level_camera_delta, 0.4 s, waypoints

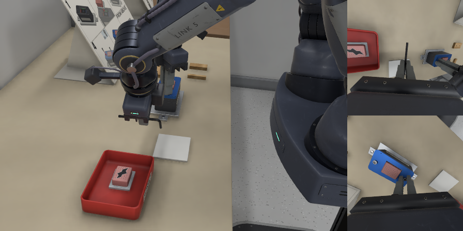R 8 449 820, 0 100 0, 51 0 -86, 9. L -39 432 649, 5 91 42, 11 -42 90, 4. Base. Camera 521, 3 54 84, 100 -6 0

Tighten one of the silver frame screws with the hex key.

R499499500500500500506 L500500500500500500496 B500500500
